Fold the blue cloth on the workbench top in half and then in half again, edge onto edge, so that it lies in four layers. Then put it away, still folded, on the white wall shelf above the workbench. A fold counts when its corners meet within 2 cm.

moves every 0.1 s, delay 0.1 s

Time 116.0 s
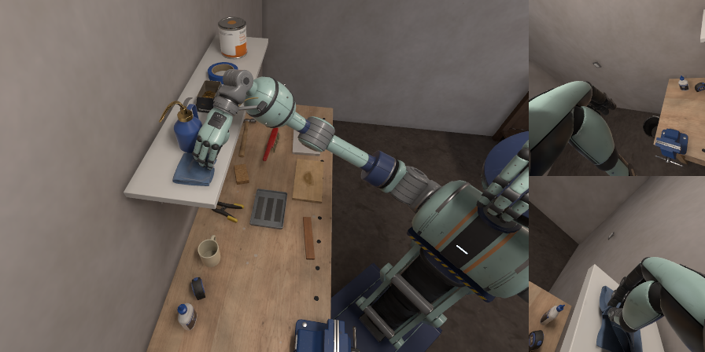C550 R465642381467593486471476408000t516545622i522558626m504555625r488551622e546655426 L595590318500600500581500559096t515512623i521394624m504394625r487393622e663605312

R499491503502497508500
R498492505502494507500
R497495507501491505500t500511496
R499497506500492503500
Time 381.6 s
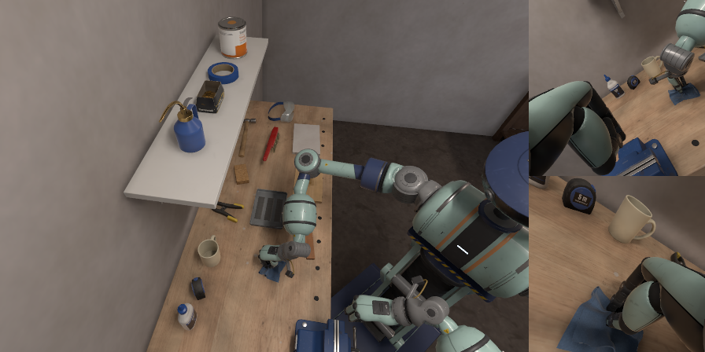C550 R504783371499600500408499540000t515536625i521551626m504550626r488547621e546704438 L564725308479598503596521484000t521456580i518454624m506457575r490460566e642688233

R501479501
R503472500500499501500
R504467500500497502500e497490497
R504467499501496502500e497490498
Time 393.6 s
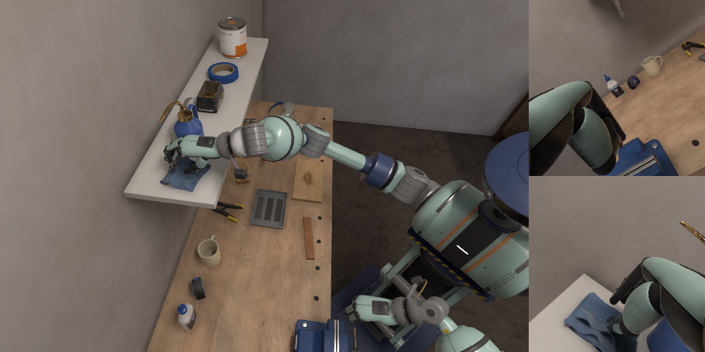C550 R447644376447585507416447511025t514533624i520569629m504578625r488577622e543661424 L564725308479598503596521484000t521456580i518454624m506457575r490460566e642688233

Ri500503500
Ri500503500
R502499501i500503500
R502495501i500503500
R501490501i501503500
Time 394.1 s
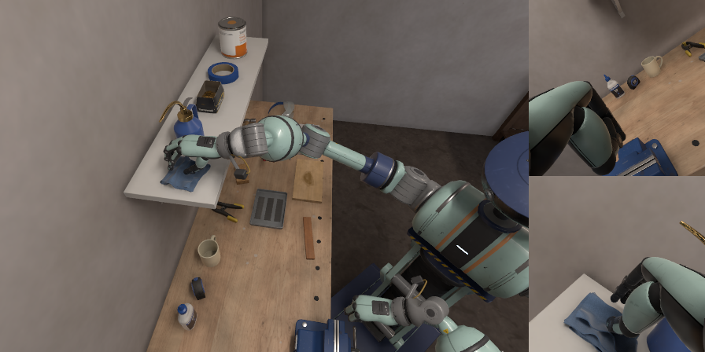C550 R447644376448585507416447511027t514533624i520573629m504578625r488578622e543661423 L564725308479598503596521484000t521456580i518454624m506457575r490460566e642688233

R498488502i501503500
R496489502i500503500
R493493503i500503500
R492498504i500503500
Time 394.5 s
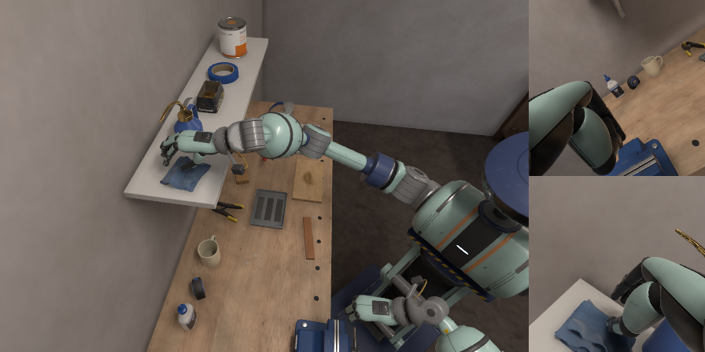C550 R446639377448585507416447511029t514533624i521577629m504578625r488578622e543658420 L564725308479598503596521484000t521456580i518454624m506457575r490460566e642688233

R495504504i500503500
R498508503i500503500
R501510502i500503499
R502510501i500503499
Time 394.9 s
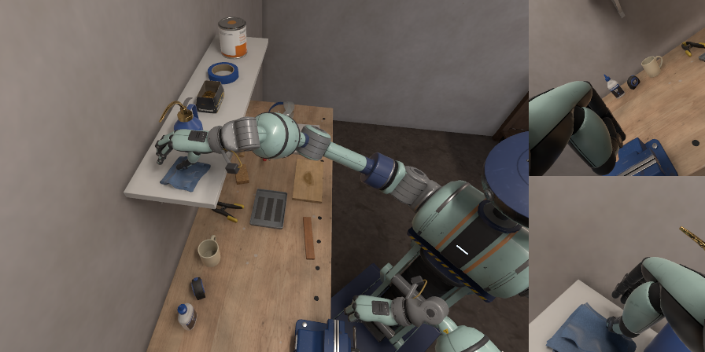C550 R443641378448585507416447511031t514533624i521581629m504578625r488578622e543660420 L564725308479598503596521484000t521456580i518454624m506457575r490460566e642688233

Ri500503499
R502502501i500503499
Ri500503499
Ri500502499
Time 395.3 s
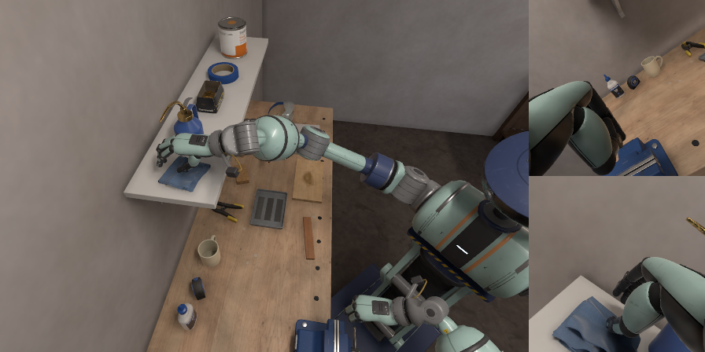C550 R443644378447585507416447511033t514533624i521584628m504578625r488578622e543661421 L564725308479598503596521484000t521456580i518454624m506457575r490460566e642688233

R503499501i500499500
R503495501i500498500
R503491501i500497500
R505489500i500499500
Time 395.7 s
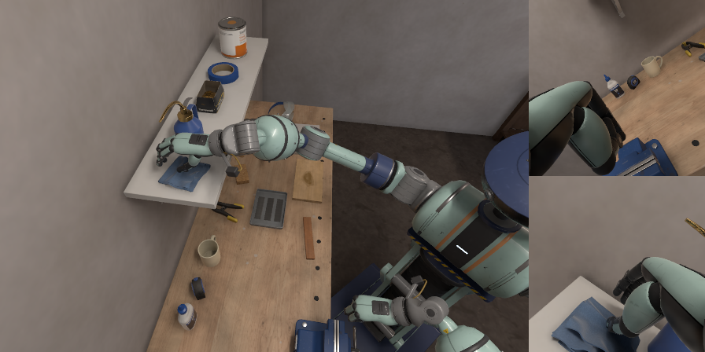C550 R443642378448585507416447511032t514533624i521583627m504578625r488578622e543660420 L564725308479598503596521484000t521456580i518454624m506457575r490460566e642688233

R507488500i500499499
R510490500
R512492500i500499499
R509495500i500497499
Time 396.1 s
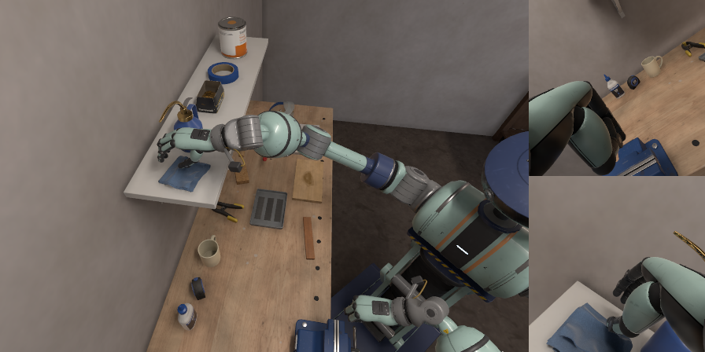C550 R446638377447585507416447511032t514533624i521582626m504578625r488578622e543658420 L564725308479598503596521484000t521456580i518454624m506457575r490460566e642688233

R505498501i500496499
hold
R502500501
R503499500
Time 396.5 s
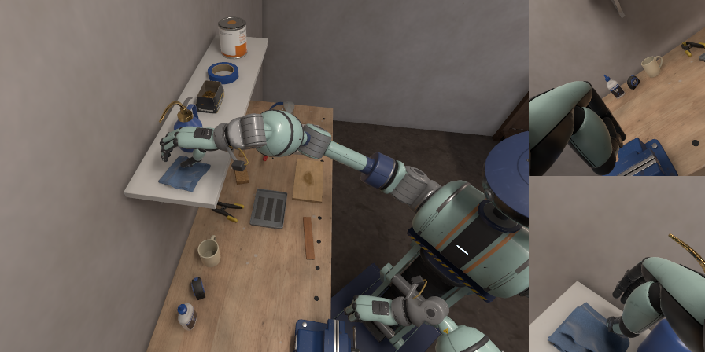C550 R446638377447585507416447511030t514533624i521578625m504578625r488578622e543658420 L564725308479598503596521484000t521456580i518454624m506457575r490460566e642688233

R512498499
R523497497e500498497
R533496496
R538495495
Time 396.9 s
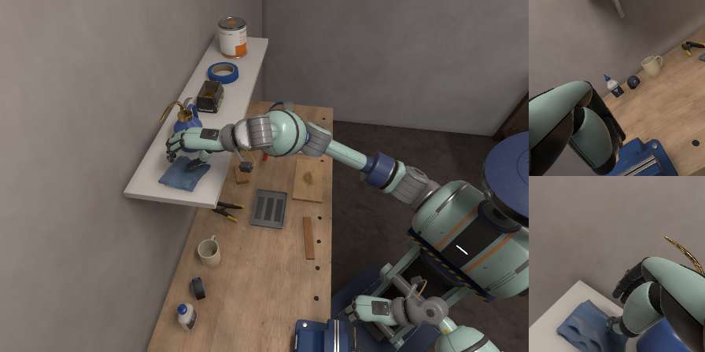C550 R454637376447585507416447511030t514533624i521578625m504578625r488578622e544658424 L564725308479598503596521484000t521456580i518454624m506457575r490460566e642688233

R542495493500500499500
R543496493500500498500
R543497493500500497500
R543498493500500496500
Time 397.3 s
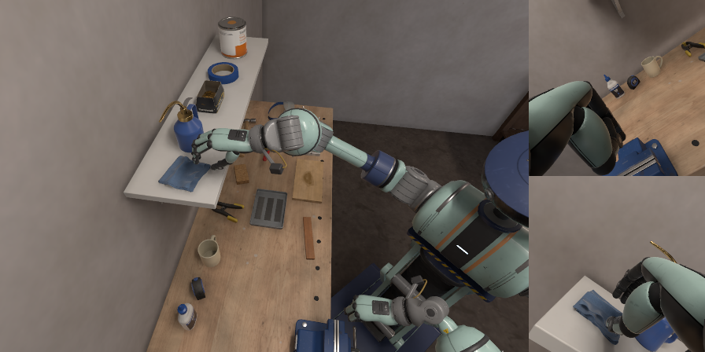C550 R471636372448585507415448511030t514533624i521578625m504578625r488578622e546658428 L564725308479598503596521484000t521456580i518454624m506457575r490460566e642688233

R543499493499500496500e500493493
R544499493499500495500
R543500494499500494500
R542500493500499494500
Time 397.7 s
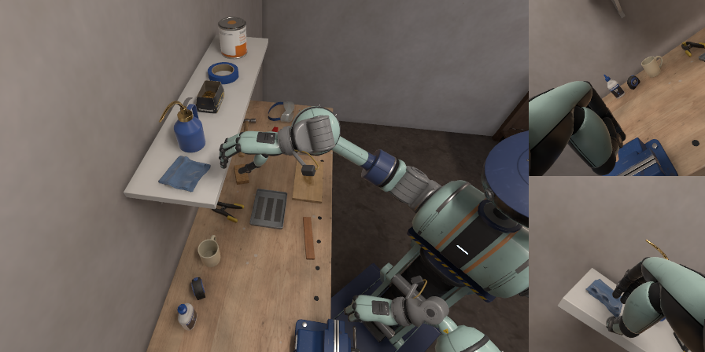C550 R488636369454588506412453512030t514533624i521578625m504578625r488578622e547656429 L564725308479598503596521484000t521456580i518454624m506457575r490460566e642688233

R537501494500500495500e500491490
R531500495500500495500e503488492
R520499497e501491491
Re498497491
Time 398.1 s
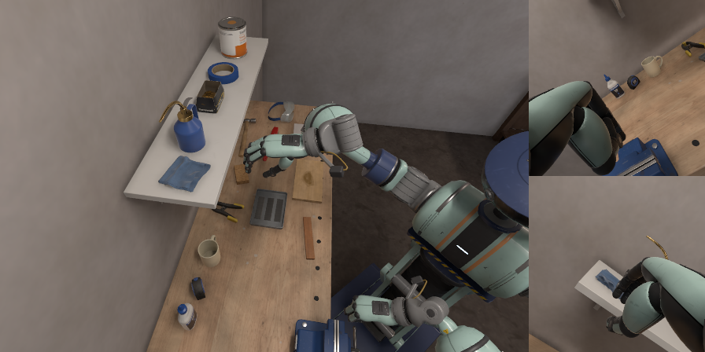C550 R501636367459591506410458511030t514533624i521578625m504578625r488578622e549652429 L564725308479598503596521484000t521456580i518454624m506457575r490460566e642688233

hold
R501500501
Rt501491500i500493500m500494500r500494500
R505503501499500499500t501486500i500497500m500497500r500497500
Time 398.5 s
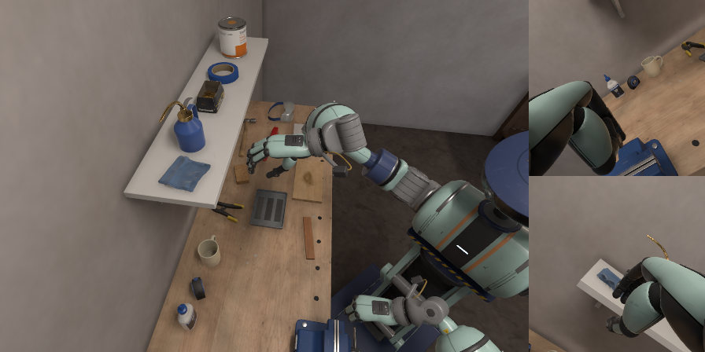C550 R501637366459591506410459511030t514531624i521576625m504576625r488577622e549651429 L564725308479598503596521484000t521456580i518454624m506457575r490460566e642688233

R508506500499500498500t501484500i500502500m500502500r500502500
R510508500499500497500t501486500i500508500m500508500r500508500e499498495
R511508499500500497500t501488500i500510500m500510500r500510500e501496497
R511508500500500497500t500488500i500511500m500511500r500511500e501496497
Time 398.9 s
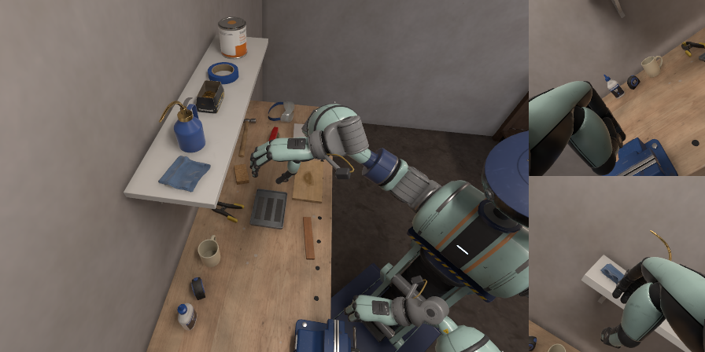C550 R504640366462592505408462512054t515513624i521581625m504582625r488582622e550651430 L564725308479598503596521484000t521456580i518454624m506457575r490460566e642688233

R511509500500500497500t500488500i500511500m500511500r500511500e500497497
R511509500499500497500t500489500i500511500m500511500r500511500e500497497
R511509499499500497500t500489500i500510500m500511500r500511500e500497496
R510509499499500497500t500489499i500510500m500511500r500510500e499498495
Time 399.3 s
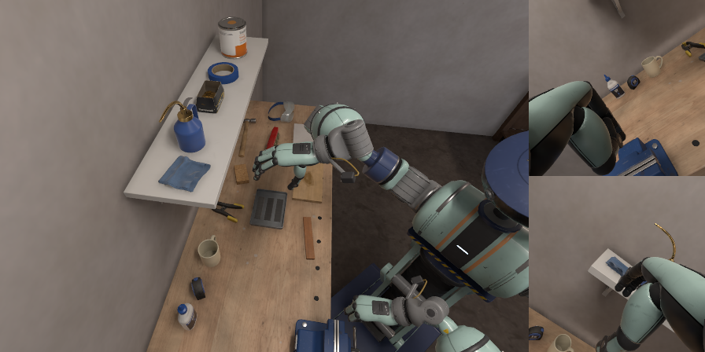C550 R508644365466594504407466512083t515498625i521596625m504596625r488597622e551650432 L564725308479598503596521484000t521456580i518454624m506457575r490460566e642688233

R510508500500500497500t500490499i500507500m500510500r500508500e499498495
R508505500i500506499r500507500e498498494
R505502500500500499500t500497499
R502499501
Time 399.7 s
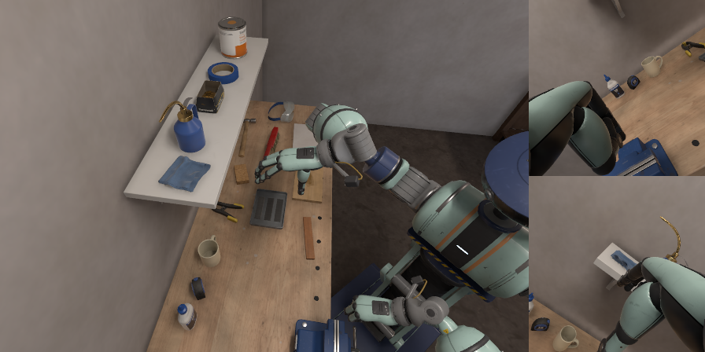C550 R511647365469595504406468512096t515488623i521605624m504606625r487607622e552649433 L564725308479598503596521484000t521456580i518454624m506457575r490460566e642688233

Rm500501500
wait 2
Li500498501
Lt499500510i499488504m500500505r500500501
Lt498509530i499472505m499495523r500501516
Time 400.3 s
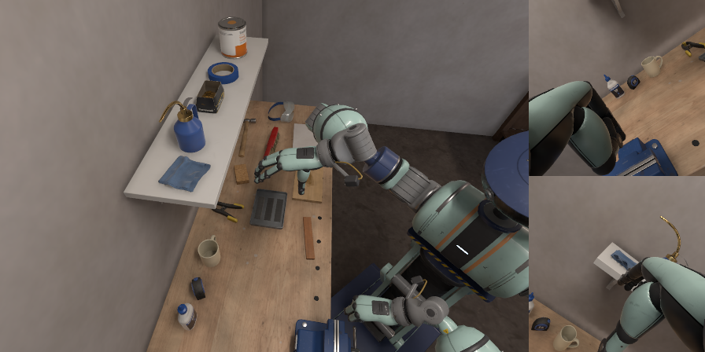C550 R511647365469595504406468512096t515488623i521606624m504606625r487607622e552649433 L564725308479598503596521484000t521456581i517453624m506457575r490460566e642688233

Lt495533542i501455502m498472543r499486542
Lt495550531i503458498m498449543r498456552
Lt497543513i504473497m499444525r498441536
Lt499526500i503485496m500470506r499449512
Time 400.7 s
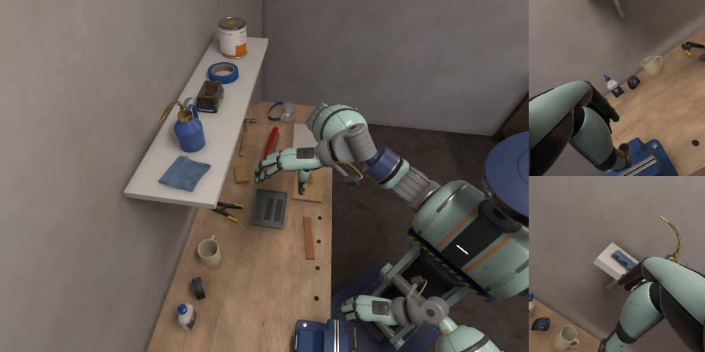C550 R511647365469595504406468512096t515488623i521606624m504606625r487607622e552649433 L564725308479598503596521484067t516495625i519405627m504419624r488433618e642688233

Lt499511498m500484499
Lm500494499r500489498
Lr500496499
Lt500501500
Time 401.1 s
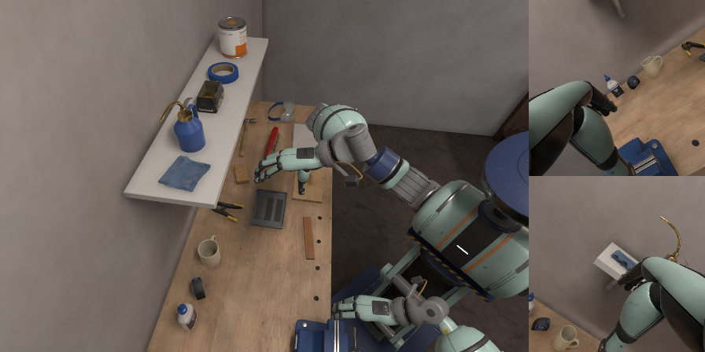C550 R511647365469595504406468512096t515488623i521606624m504606625r487607622e552649433 L564725308479598503596521484096t515512623i521399626m504394625r488395622e642688233

hold
hold
hold
hold
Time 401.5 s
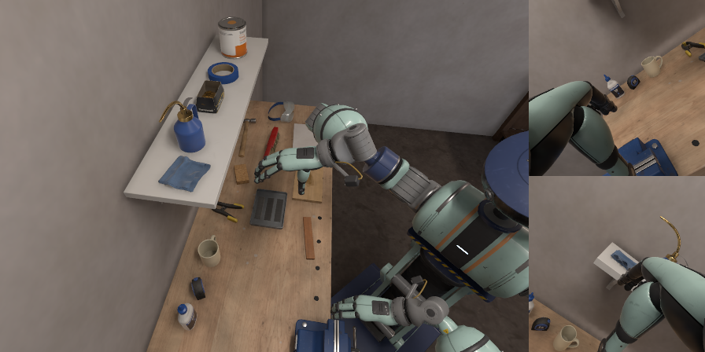C550 R511647365469595504406468512096t515488623i521606624m504606625r487607622e552649433 L564725308479598503596521484096t515512623i521399626m504394625r487393622e642688233

hold
hold
hold
hold
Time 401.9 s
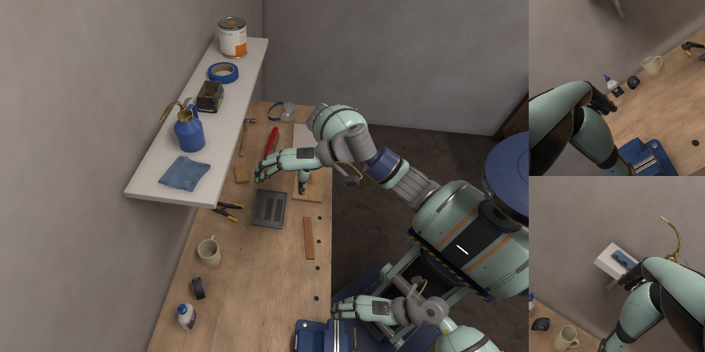C550 R511647365469595504406468512096t515488623i521606624m504606625r487607622e552649433 L564725308479598503596521484096t515512623i521399626m504394625r487393622e642688233

done
